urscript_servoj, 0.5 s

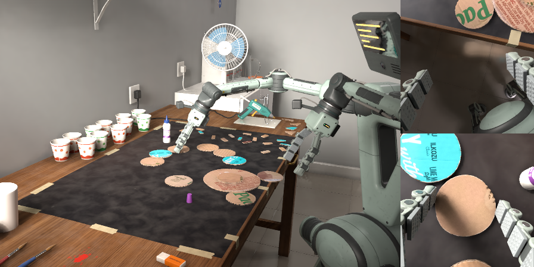R joints 93 82 -95 97 -110 66 44, 590 -539 17, 45 -20 -87, -41 -91 0, 83. L joints 102 30 -83 129 -101 88 79, 454 -1 118, 44 -16 -88, -34 -94 0, 100. Torso joints 230. Camera 1095 850 508, -38 -88 -29, -92 39 2
servoj([1.6305, 1.4303, -1.6583, 1.6932, -1.9138, 1.1517, 0.7643]) # right
rq_move(74) # right
servoj([1.7808, 0.5319, -1.4437, 2.2436, -1.7628, 1.5421, 1.3750]) # left
rq_move(36) # left
set_torso([0.230])

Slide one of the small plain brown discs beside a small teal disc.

servoj([1.6294, 1.4307, -1.6590, 1.6942, -1.9150, 1.1502, 0.7656]) # right
rq_move(47) # right
